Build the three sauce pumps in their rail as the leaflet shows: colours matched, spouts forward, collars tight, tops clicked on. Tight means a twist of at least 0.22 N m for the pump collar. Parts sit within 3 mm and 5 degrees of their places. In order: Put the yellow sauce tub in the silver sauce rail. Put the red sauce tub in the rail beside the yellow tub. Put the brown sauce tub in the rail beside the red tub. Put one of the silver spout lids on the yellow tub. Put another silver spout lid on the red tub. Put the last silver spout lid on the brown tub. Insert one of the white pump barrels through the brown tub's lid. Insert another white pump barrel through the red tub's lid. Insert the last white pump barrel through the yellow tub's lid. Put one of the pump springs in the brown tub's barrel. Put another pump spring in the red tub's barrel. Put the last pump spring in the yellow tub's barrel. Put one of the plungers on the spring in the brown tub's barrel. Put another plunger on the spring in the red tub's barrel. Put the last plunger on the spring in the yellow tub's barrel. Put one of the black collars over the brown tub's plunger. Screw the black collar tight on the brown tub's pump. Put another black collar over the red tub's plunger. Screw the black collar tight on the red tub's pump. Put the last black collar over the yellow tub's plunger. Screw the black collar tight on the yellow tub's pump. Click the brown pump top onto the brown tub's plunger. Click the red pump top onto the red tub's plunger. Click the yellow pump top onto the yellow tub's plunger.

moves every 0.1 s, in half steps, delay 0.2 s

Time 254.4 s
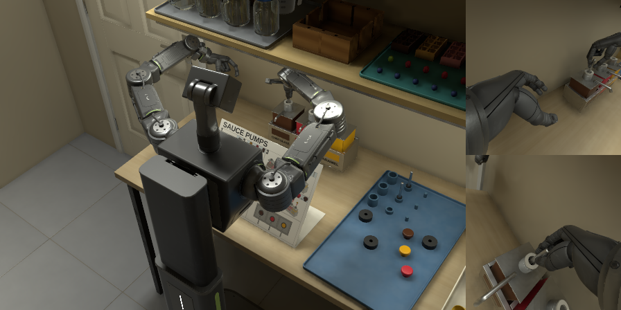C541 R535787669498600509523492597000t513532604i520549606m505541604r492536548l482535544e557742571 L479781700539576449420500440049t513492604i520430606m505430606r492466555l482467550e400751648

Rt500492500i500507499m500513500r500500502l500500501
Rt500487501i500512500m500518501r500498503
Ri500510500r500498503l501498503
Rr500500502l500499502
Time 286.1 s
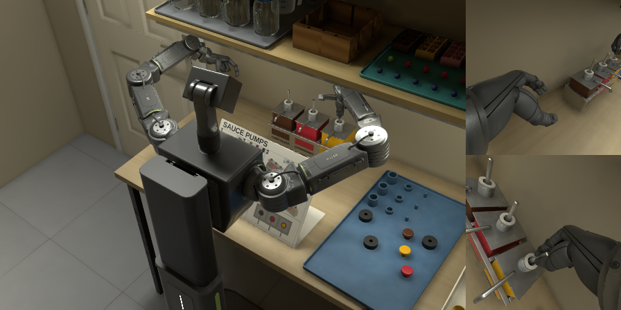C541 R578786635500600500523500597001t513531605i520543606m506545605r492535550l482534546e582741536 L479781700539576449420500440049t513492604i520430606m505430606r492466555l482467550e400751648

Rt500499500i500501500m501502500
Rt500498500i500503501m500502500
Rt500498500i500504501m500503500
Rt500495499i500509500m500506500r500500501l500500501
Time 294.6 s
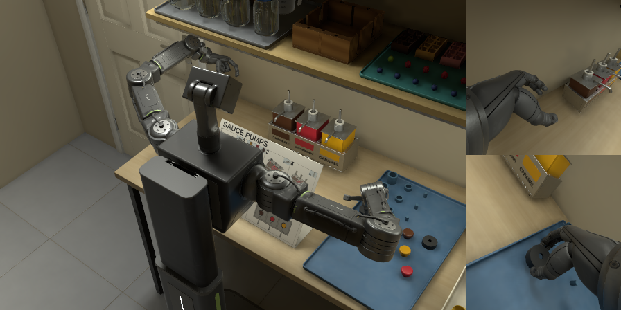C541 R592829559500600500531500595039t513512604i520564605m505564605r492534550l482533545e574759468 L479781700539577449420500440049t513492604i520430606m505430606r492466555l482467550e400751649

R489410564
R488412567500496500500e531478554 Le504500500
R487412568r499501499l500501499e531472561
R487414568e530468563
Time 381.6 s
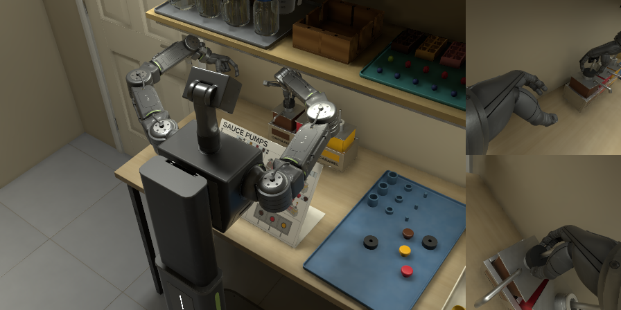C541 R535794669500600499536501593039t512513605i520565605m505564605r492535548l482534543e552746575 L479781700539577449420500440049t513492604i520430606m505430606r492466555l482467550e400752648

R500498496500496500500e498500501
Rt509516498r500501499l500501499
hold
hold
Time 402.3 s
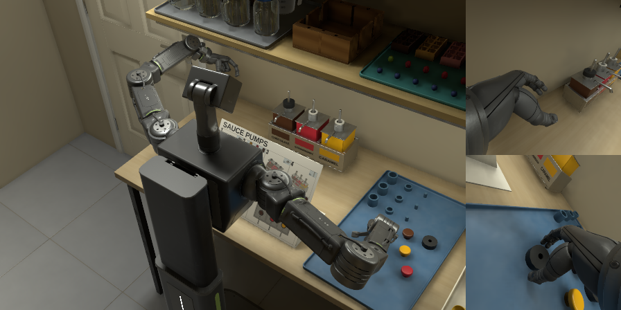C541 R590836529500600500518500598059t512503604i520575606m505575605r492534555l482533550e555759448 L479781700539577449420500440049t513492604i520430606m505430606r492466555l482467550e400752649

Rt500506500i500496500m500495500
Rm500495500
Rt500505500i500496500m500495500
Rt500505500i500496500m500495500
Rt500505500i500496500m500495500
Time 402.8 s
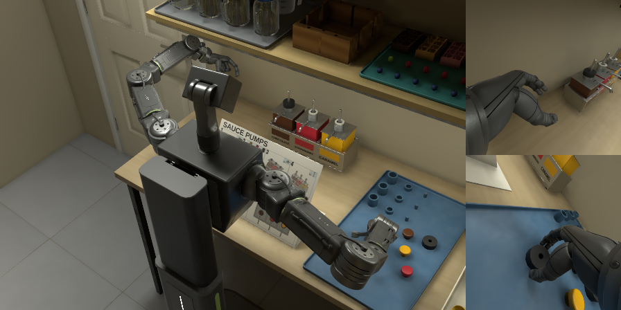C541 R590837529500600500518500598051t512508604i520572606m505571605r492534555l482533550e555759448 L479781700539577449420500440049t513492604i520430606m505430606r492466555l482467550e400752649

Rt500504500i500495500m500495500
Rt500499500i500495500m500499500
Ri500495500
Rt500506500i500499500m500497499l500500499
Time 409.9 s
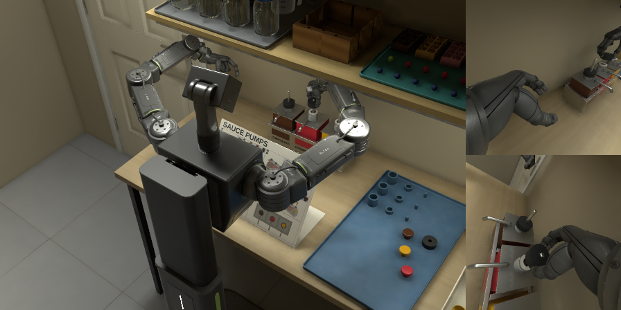C541 R557783653500600502469498595039t513513604i520566605m505564605r491536547l482535543e573748556 L479781700539576449420500440049t513492604i520430606m505430606r492466555l482467550e400751648

R500512496500478500500
R500512496500478500500
R500512496502478499500
R500512496500478500500
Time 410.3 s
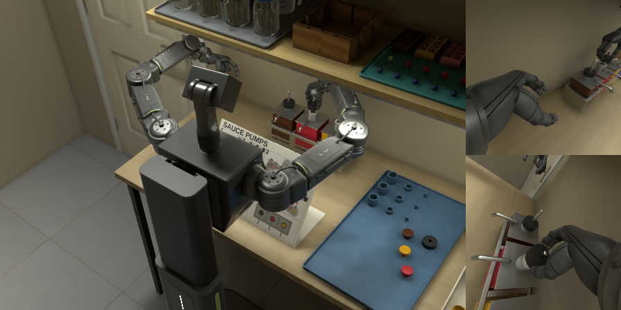C541 R557786652500600502457498590039t513513604i520566605m505564605r491536547l482535543e572751558 L479781700539577449420500440049t513492604i520430606m505430606r492466555l482467550e400751648

R500512496500484500500
R501512497500490500500
hold
hold
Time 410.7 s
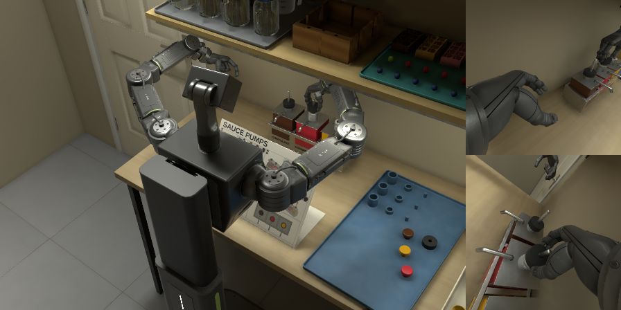C541 R557788652500600502446498584039t513514604i520566605m505564605r491536547l482535543e571754559 L479781700539577449420500440049t513492604i520430606m505430606r492466555l482467550e400751648

hold
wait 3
R500498493
hold
hold
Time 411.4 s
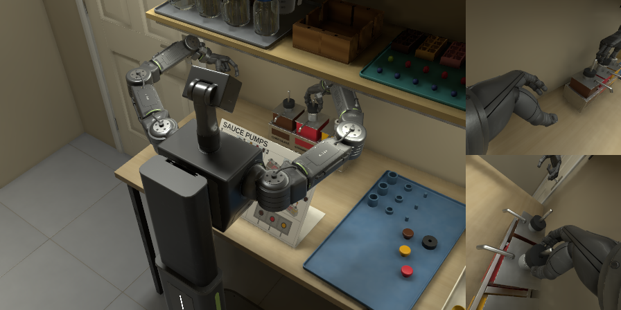C541 R557789652500600502444498583039t513514604i520566605m505564605r491536547l482535543e570754560 L479781700539576449420500440049t513492604i520430606m505430606r492466555l482467550e400751648

hold
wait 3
R501498497498500501500
hold
R501500497498500501500
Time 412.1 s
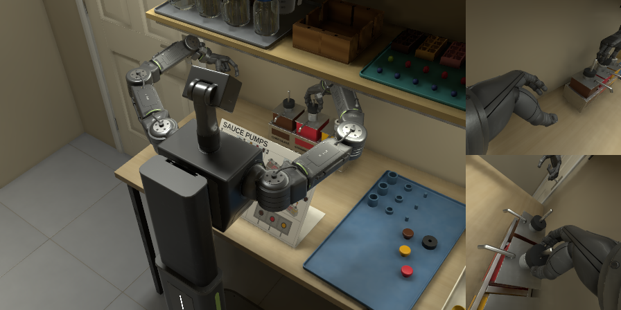C541 R557789652500600502444498583039t513514604i520566605m505564605r491536547l482535543e571754559 L479781700539576448420500440049t513492604i520430606m505430606r492466555l482467550e400751648

R500502496
R500506496e496498505 Le506500503
R500506496
R500506496
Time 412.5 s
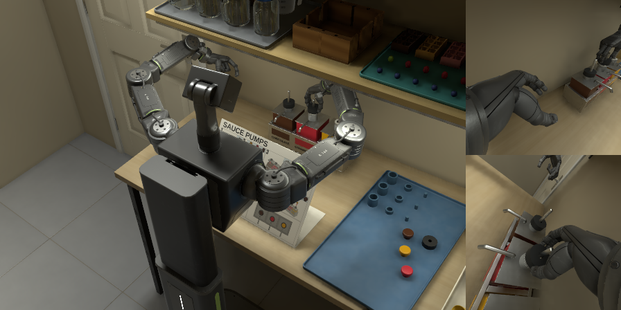C541 R557789652500600501444499583039t513514604i520566605m505564605r491536547l482535543e570754560 L479781700539576448420500440049t513492604i520430606m505430606r492466555l482467550e400751648

R500506496
R500508496
R501508497
R501508497
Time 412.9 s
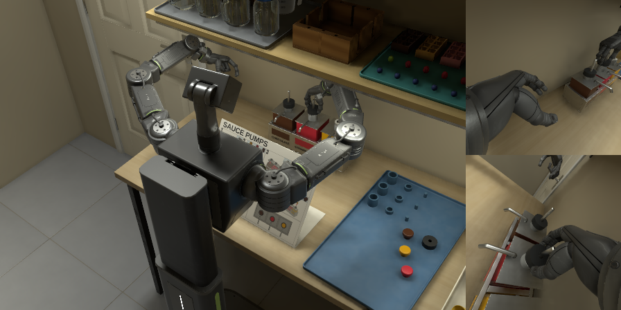C541 R557791652500600501445499583039t513514604i520566605m505564605r491536547l482535543e571754559 L479781700539576449420500440049t513492604i520430606m505430606r492466555l482467550e400751648

R500508496
R500508496
R501498497
R501498497
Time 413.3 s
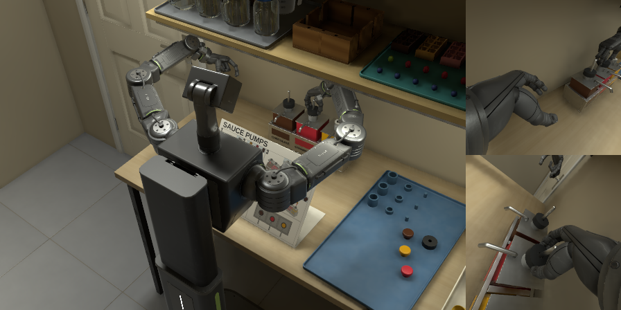C541 R557792652500600501445499583039t513514604i520566605m505564605r491536547l482535543e571755559 L479781700539577449420500440049t513492604i520430606m505430606r492466555l482467550e400751648

hold
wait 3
R500500496500504500500
R500500496500526500500
R501500497500548500500
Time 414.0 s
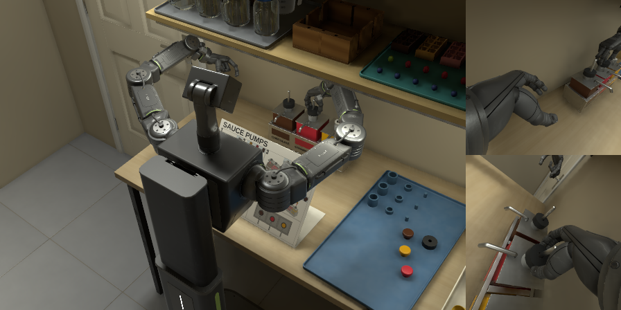C541 R557792652500600501445499583039t513514604i520566605m505564605r491536547l482535543e570755560 L479781700539576449420500440049t513492604i520430606m505430606r492466555l482467550e400751648

R501500497500564500500
R501500497501568502500
R500500496501570502500
R500500496501570502500
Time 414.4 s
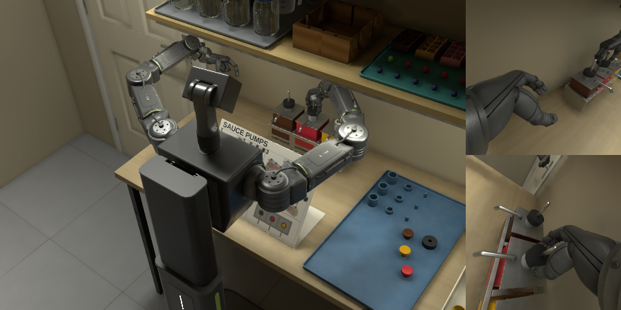C541 R557792652500600500464500593039t512513604i520565605m505564605r491536547l482535543e573753557 L479781700539576449420500440049t513492604i520430606m505430606r492466555l482467550e400751648

R501500497501572502500
R501500497500572500500
R499500498500572500500
R499502498500572500500t503516498i498492499m500493499
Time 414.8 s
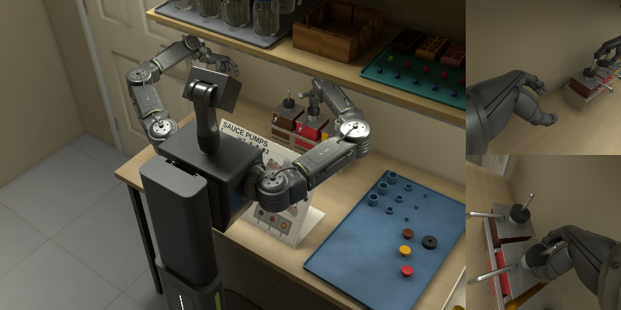C541 R557792652500600501504499600039t512513604i520565605m505564605r491536547l482535543e574748555 L479781700539576448420500440049t513492604i520430606m505430606r492466555l482467550e400751648

R499500498501572502500
R501500497500566500500
R499500498500546500500
hold
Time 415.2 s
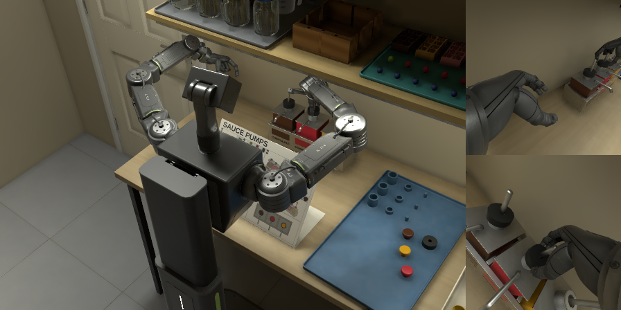C541 R557792652499600501544500590039t512513604i520565605m505564605r491536547l482535543e571745558 L479781700539577449420500440049t513492604i520430606m505430606r492466555l482467550e400751648

hold
hold
hold
Rt502516497i499493499
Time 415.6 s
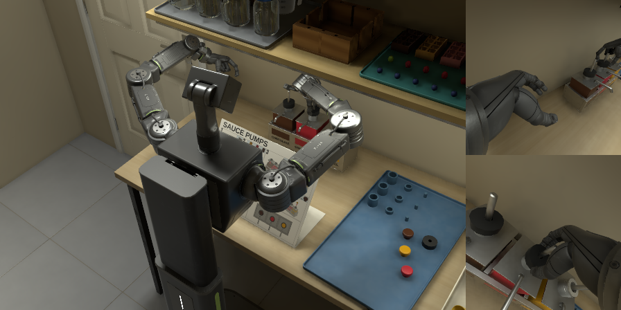C541 R557792652500600501561499579039t512513604i519565605m505563605r491536547l482535543e569744560 L479781700539576449420500440049t513492604i520430606m505430606r492466555l482467550e400751648

Rt501507499i500497499m500497499
Rt500499500i500501500m500500501
Rm500501500
R501500497t500499500i500502500m500502500
Rt500498500i500502500m500502499
Rt500497500i500503500m500504500
Rt500494500i500505500m500507500r500498502l500499503
Rt500496500r500498505
Rt500498500r500499505l501498503
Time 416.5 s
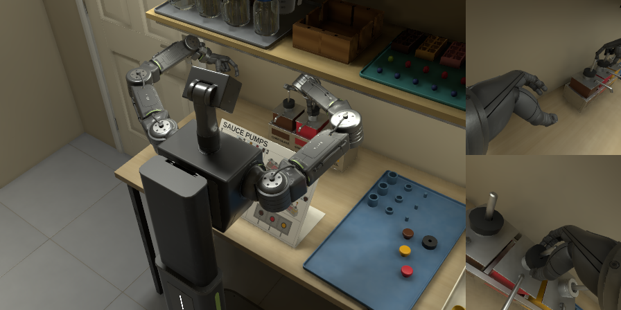C541 R557792652500600501561500579046t512509604i520568605m505567605r491536547l482535543e568744561 L479781700539576449420500440049t513492604i520430606m505430606r492466555l482467550e400751648

Rr500500503l500499504
R500498496500478500500r500500502
R499498498500442500500r500500502l500500503
R501500497500412500500e527520470
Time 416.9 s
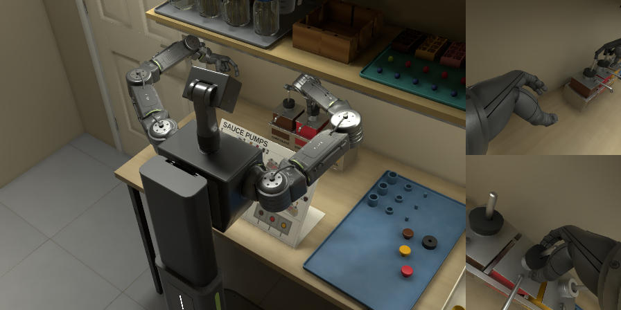C541 R557792652500600501561500579054t512506604i520572605m505572605r491534552l482533547e568744560 L479781700539576449420500440049t513492604i520430606m505430606r492466555l482467550e400751648

R501500497500394500500r500500502e525528471
R501498497503388501500
R502496499503388501500
R500498500503388501500
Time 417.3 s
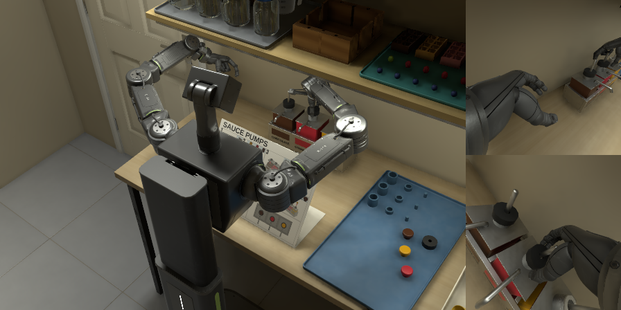C541 R557792652500600499524501597054t512506604i520572605m505572605r491534554l482533550e572747556 L479781700539576449420500440049t513492604i520430606m505430606r492466555l482467550e400751648

R500498500501388502500
R499498498504408502500
R498498497504442502500
hold
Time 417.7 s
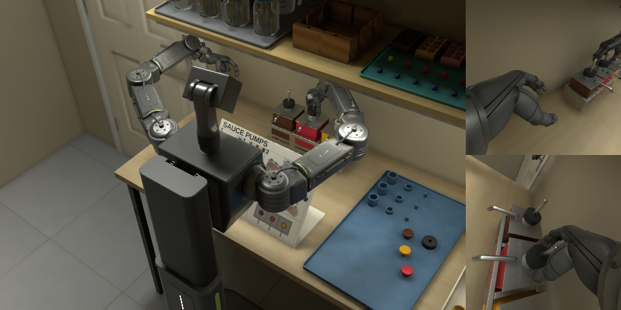C541 R557792652500600499461501592054t512506604i520572605m505572605r491534555l482533550e572754558 L479781700539577449420500440049t513492604i520430606m505430606r492466555l482467550e400751648

hold
hold
hold
Rt501504500i500496500m500497500
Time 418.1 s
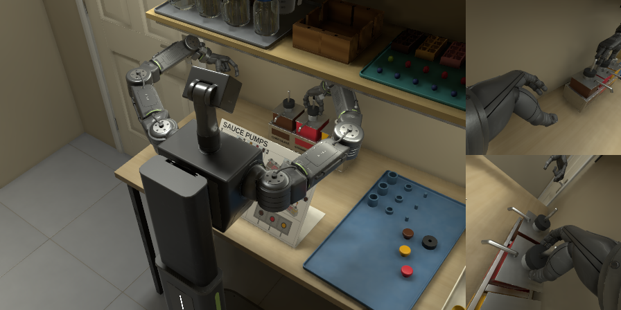C541 R557792652499600500439499579054t512506604i520572605m505572605r491534555l482533550e569756562 L479781700539577449420500440049t513492604i520430606m505430606r492466555l482467550e400751648

Rt501505500i500494500m500495500
Rt500505500m500495500
Rt500505500i500495500m500495500
Rt500504500i500495500m500495500
Rt500504500i501500500m500495500
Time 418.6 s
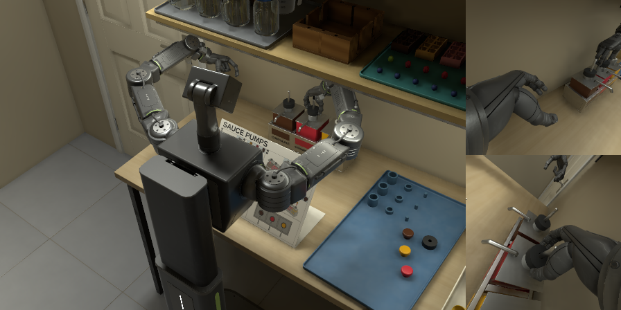C541 R557792653499600500439499579045t513510604i520567605m505568605r491534555l482533550e569756562 L479781700539576448420500440049t513492604i520430606m505430606r492466555l482467550e400751648

R500500496500510500500t500499500m500499500
R501500495499542498500t500506499i500497500m500498499e517486478
R500500493499576498500t501512498i499494499m500495498r500500498l500500498e528470465
R499498491500602500500t502516498i499492499m500493498l501500498e527456463
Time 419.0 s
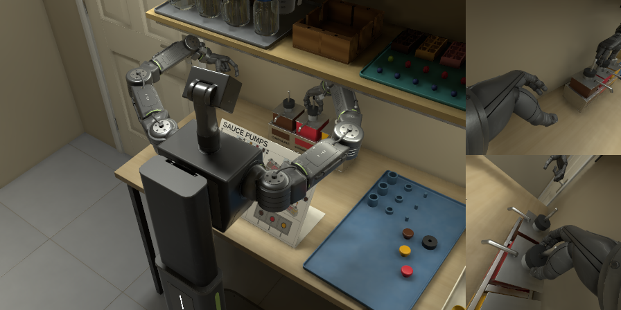C541 R557792653499600500440499580042t512511605i520566605m505565606r491534555l482533550e569756561 L479781700539576448420500440049t513492604i520430606m505430606r492466555l482467550e400751648

R498498492501610502500r500500497e514450476
R497498495503614501500t502515498i499491499m500492498l501500498
R498498497503614501500r500500498
R499498498502616499500r500500498l500500498
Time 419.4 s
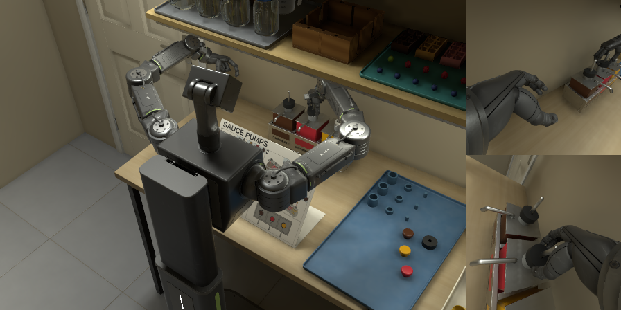C541 R557792652500600499486501599039t512513604i520565605m505564605r491534553l482533548e573750555 L479781700539576448420500440049t513492604i520430606m505430606r492466555l482467550e400751648

R499498498502608499500t503515498r500500498l500500498
R499498498502576499500
Rm500493499r500501498l500501498
hold
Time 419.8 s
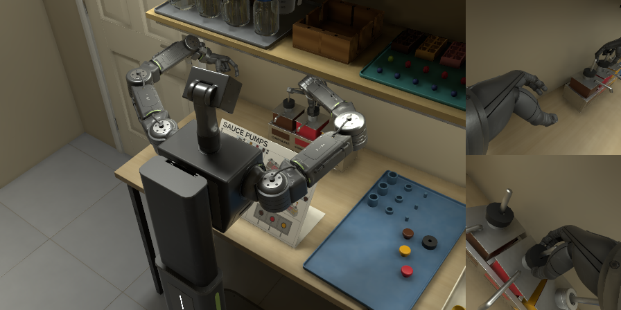C541 R557792652499600500549501587039t511513604i520565605m505564605r492534551l482533546e570743559 L479781700539576449420500440049t513492604i520430606m505430606r492466555l482467550e400751648

Rt504516497r500501498
Rt504514498i499493499m500494499l500501499
Rt504511499i499495500m500496499
Rt501505500i499497500m500498500
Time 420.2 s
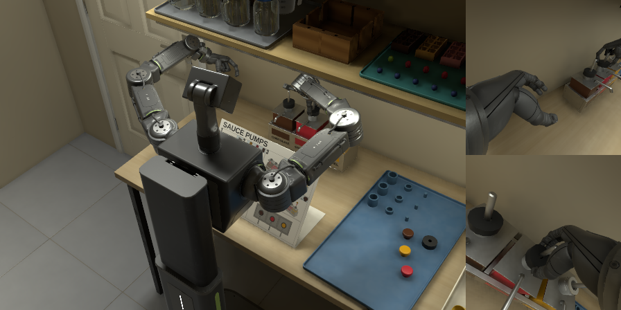C541 R557792652500600500563500577039t511513604i520565605m505563605r492534549l482534544e568743561 L479781700539577449420500440049t513492604i520430606m505430606r492466555l482467550e400751648

Rt499500500i500499500m500499500r500500501l500499501
Rt499499500i500501500m500501500
Rt500499500i500502500m500502500
Rt500498500i500502500m500503500
Rt500497500i500503500m500503500
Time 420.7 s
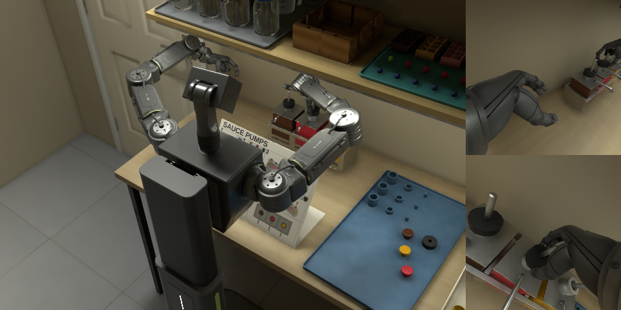C541 R557792652500600500563500577043t511511605i520566606m505565606r492534549l482534544e568743561 L479781700539576448420500440049t513492604i520430606m505430606r492466555l482467550e400751648

Rt501495500i500505500m500507500r500500502l501500501
Rr500498503l501499502
Rt501498500i500503500r500499505l501499504
hold
R501498497500478500500r500501503l500500503e507500491
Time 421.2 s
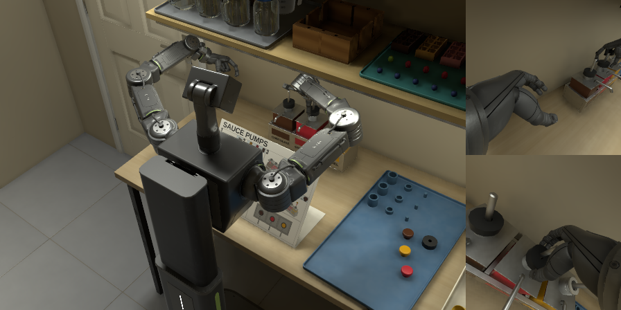C541 R557792652500600500563500577052t512506605i520571606m505571606r492534550l482533545e568743561 L479781700539576449420500440049t513492604i520430606m505430606r492466555l482467550e400751648

R501498497500442500500e521508476
R502498496500410500500r500500501e531520466
R502498496501392502500r500500501l500500501e532534467
R504498495501386502500e523544480
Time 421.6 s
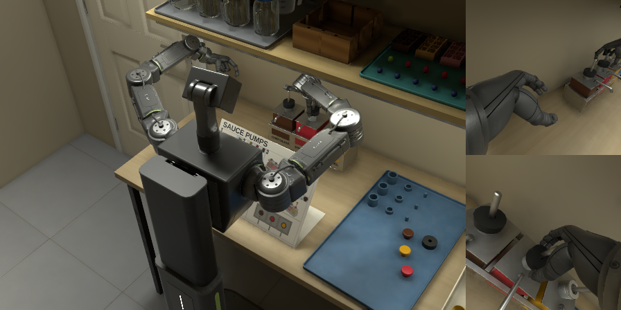C541 R557792652500600500554500584054t512506605i520572606m505573606r492534555l482533549e569743560 L479781700539576448420500440049t513492604i520430606m505430606r492466555l482467550e400751648

R503498498503384501500e509550499
R502498499503384501500
R500498500503384501500
R499498498504406502500
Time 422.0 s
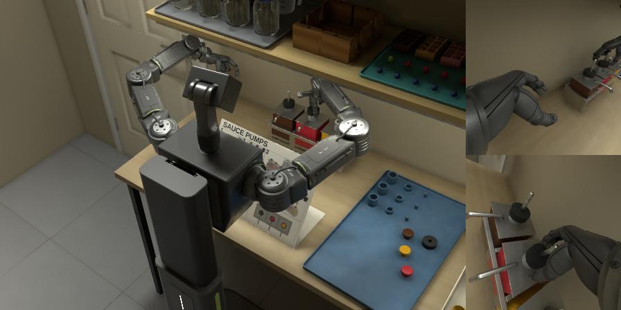C541 R557792652500600498493502600054t512506605i520572606m505573606r492534555l482533550e573749555 L479781700539577449420500440049t513492604i520430606m505430606r492466555l482467550e400751648

R498498497504442502500
hold
hold
hold
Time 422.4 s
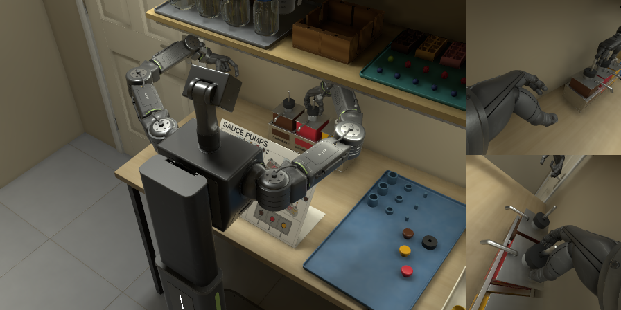C541 R557792652500600500441500581054t512506605i520572606m505573606r492534556l482533550e569755561 L479782700539576448420500440049t513492604i520430606m505430606r492466555l482467550e400750648

hold
Rt501503500i500498500m500496500
Rt501504500i500496500m500495500
Rt500504500m500495500
Rt500504500i500495500m500494500
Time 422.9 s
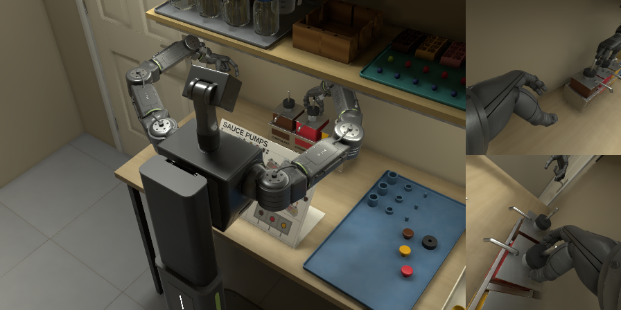C541 R557792652500600500439500579053t512506605i520572606m505572606r492534556l482533550e569755561 L479781700539576449420500440049t513492604i520430606m505430606r492466555l482467550e400750648

Rt500504500i500495500m500494500
Rt500504500i500495500m500494500
Rt500500499i499500500m500500499
Rt500505499i499498499m500497498r500500499
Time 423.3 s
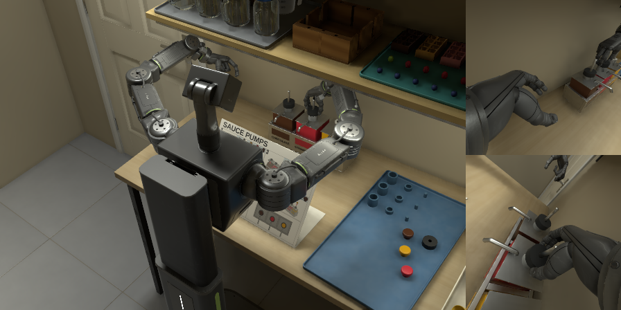C541 R557792652500600500439500579042t513511605i520567606m505565606r492534556l482533550e569755561 L479781700539576449420500440049t513492604i520430606m505430606r492466555l482467550e400750648

Rt501512499i499495499m500495498r500500498l500500498
Rt501516498i500492499m500492498r500500497
R501498497500508500500l501500498
R501498497500542500500t501515498i499491499m500491499r500500498l501501498
R498498497500578500500r500500498e526472469
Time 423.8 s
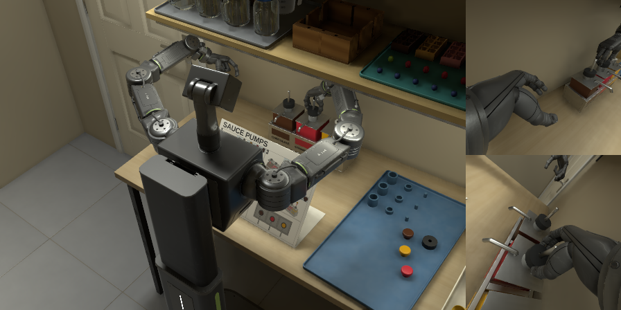C541 R557792652500600500439500579039t513513604i520565605m505564605r492534553l482533548e569755561 L479781700539577449420500440049t513492604i520430606m505430606r492466555l482467550e400750648

R497496495500602500500r500500498l500500498e524454465
R497496495501610502500e510444478
R497498495503614501500t502516497r500500498l500500498
R496498498503616501500
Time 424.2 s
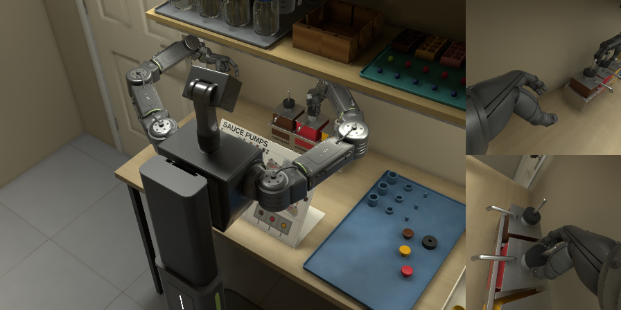C541 R557792652501600499478501597039t512513605i520564605m505563606r492534551l483533546e573751557 L479781700539577448420500440049t513492604i520430606m505430606r492466555l482467550e400751648

R497498499502616499500
R499496498502608499500r500501498l500501498
R499496498502576499500
hold
